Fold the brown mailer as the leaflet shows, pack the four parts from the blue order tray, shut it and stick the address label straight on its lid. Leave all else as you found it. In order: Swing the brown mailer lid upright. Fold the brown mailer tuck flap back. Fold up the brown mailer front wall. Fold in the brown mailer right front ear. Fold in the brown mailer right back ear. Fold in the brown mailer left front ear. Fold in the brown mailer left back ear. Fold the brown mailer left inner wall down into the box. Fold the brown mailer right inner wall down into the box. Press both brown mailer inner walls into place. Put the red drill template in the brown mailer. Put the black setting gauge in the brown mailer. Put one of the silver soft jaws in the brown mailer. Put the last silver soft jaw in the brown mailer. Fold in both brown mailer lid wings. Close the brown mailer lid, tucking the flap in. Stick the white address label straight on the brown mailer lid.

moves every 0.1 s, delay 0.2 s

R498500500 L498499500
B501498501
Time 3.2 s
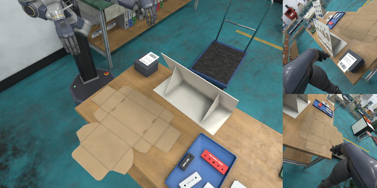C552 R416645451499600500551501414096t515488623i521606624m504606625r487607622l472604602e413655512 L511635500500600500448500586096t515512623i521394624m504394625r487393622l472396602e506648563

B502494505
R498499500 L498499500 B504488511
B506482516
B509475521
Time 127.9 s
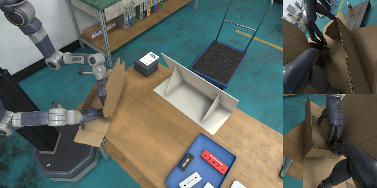C552 R441701368504600503573495568096t515488623i521606624m504606625r487606621l472604602e351676353 L456705404518598499489503599096t516511622i521400626m504394625r487393622l471394601e379675458

Rm500502500
hold
hold
Ll499499499
Ll499500500
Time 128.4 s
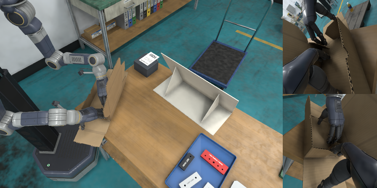C552 R441701368504600503573495569096t515488623i521606624m504607625r487606621l472604602e351676353 L456705404518598499489503599096t516511622i521400626m504394625r487393622l471395602e379675458

Ll500501500
R498499491500499500500 L495502502
R494498479500498500500 L491495502l500499500
R492496475500498500500m500500501 L490485504501499501500t501499501i501508502
R492495478500497500500t500501500i500499500m500498500r500499500l500499501 L491474506501498501500t499502501i500496500
R495492485499496500500t500504501i500498500m500498500 L493464511501497501500t498503501i500488498
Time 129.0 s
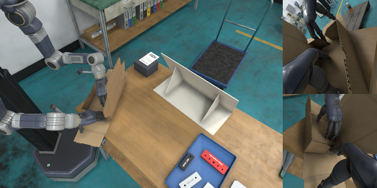C552 R439700361504600503571495570096t515488623i521606624m504608625r487606621l472604602e351676354 L453702405517599500489502599093t517509622i522408627m504394625r487393622l472396602e377676458

R497488493498494499500t500504501i500497501r500498500 L494458517501495502500t498503500i499488497
R500477500498492498500i500497501m500496500r500496500l500498501 L493464521500493503500i500492498
R503464505497491498500t500504501i500496501m500498500r500498500l500501500 L490476524499492503500
R504467507496490498500i500496500m500495500r500495500l500498501 L485488528499490503500
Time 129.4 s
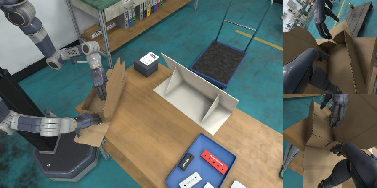C552 R438693357506600502564495576096t515492624i521603625m504605625r487604621l472603603e356676353 L450686412515599502481501598096t515512623i521397625m504394625r487393622l472395602e380675459

R504479507497490498500t500505501i500498500m500499500r500495500l500495503 L480497533498488503500i500498499
R505490512498492498500t499500500i500501500m500499500r500498500l500498501 L475500538497486502500
R506496518499493498500t500502500i500498500m500499500r500496500l500497502 L471500542497486502500
R507499525499494498500t500512501i500492501m500495500 L470499543497486503500
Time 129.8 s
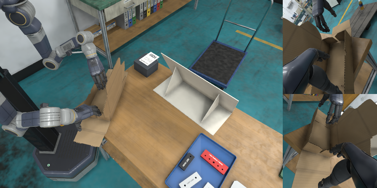C552 R441683361509600498553497585090t515496625i521599625m504601625r487599621l472598605e365676351 L442683427511599500463504593096t515512623i521398625m504394625r487393622l472395602e369676458

R508501530499494498500t500503500i500496500m500495500r500495500l500498501 L471499543497486503500
R509501533499494498500t500502499i500497499m500495500l500498501 L473499538497486503500
R509501534499494498500t500499500i501500500m500498500r500496500l500498501 L476500531497487503500
R508500533499493498500t500514500i500493500m500495500 L482502522497488503500
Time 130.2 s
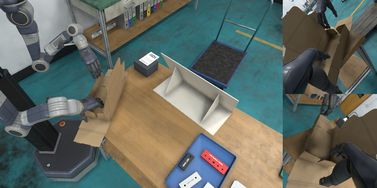C552 R445683373512599497544498590080t515501625i521594626m504596625r487594621l473596607e369676351 L430683445507600497444507583096t515512623i521398626m504394625r487393622l472395602e355675452

R506500531499493498500t500503500i500496500m500495500r500497500l500497501 L488505514498489502500
R505500526499494498500t500500499m500495500 L490513508499491500500
R504501520500495498500t500499499i500499500 L491524505499493499500
R503508515500496498500t500498499i500501500 L492533502499494499500
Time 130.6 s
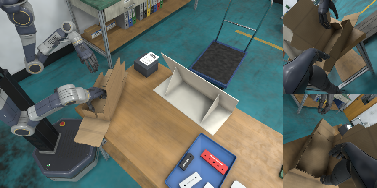C552 R449684387514599496535499594069t515506625i521589625m504591625r487591621l473592608e374675351 L424686452506600494431508572096t515512623i521398626m504394625r487393622l472395602e346673447

R501521511t500499500 L493538501499494498500
R501532508i500501500 L495528500
R500537506 L498512499
R499533503
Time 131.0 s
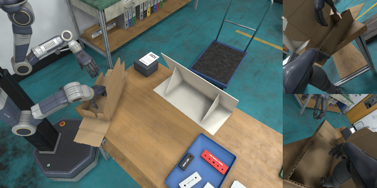C552 R451692392515599496532499595071t515504624i521590625m504590625r487591621l473592608e372676352 L421700453508599493426511566096t515512623i521398626m504394625r487393622l472395602e336668441

R499524501 L499500500
R499516500
R499512499 L499499500500499500500
R499508499
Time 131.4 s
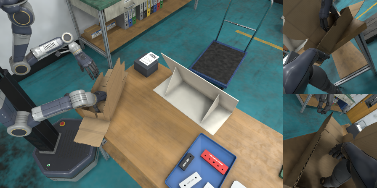C552 R451704393516599496532499595071t515504624i521590625m504590625r487591621l473592608e367676351 L421701453508599493426511566096t515512623i521398626m504394625r487393622l472395602e335668441

R499508499
R499508498
hold
Rt501501500i501500500
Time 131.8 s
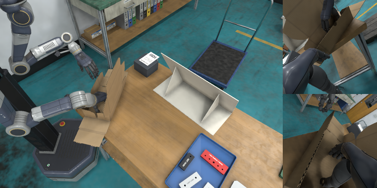C552 R450704393516599496532499595071t514504624i521590625m504590625r487590621l473592608e367676351 L421701453508599493425511565096t515512623i521398626m504394625r487393622l472395602e335668441

Rt501501500
Ri501499500
Rt501502500
Rt501502501
L501500499
hold
Ri500498500
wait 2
L508499502500503500500
R499508498t502503500 L516500506500507500500
Ri501498501 L519500507500509500500
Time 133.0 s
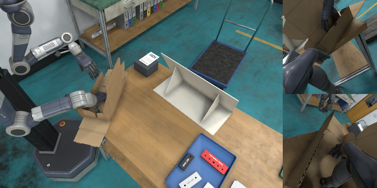C552 R451704393516599495532499595071t514504625i521590625m504590625r487590621l473592608e367676351 L422701453508599493426511566096t515512623i521398626m504394625r487393622l472395602e337669442

L517500505500510500500
L515500504500511500500l501502501
L515500504500513500500
Ri500498500 L515500504500513500500
